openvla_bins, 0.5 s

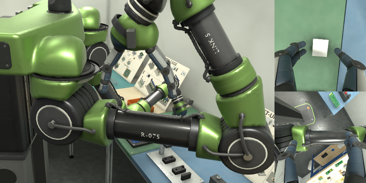R 0 -8 588, 4 88 48, 99 3 -14, 126, tips 0 -73 146, 12 74 147, -12 74 147. L 247 181 1534, 21 84 50, 42 39 -82, 76, tips 0 47 145, 12 -46 147, -12 -46 147. Base. Camera 1661, 6 -91 -40

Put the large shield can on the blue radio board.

128 128 128 128 128 128 255 128 128 128 128 128 128 128 128 128 127 147 135 128 128 128 119 128 120 128 128 136 128 128 136 128 128 128 128
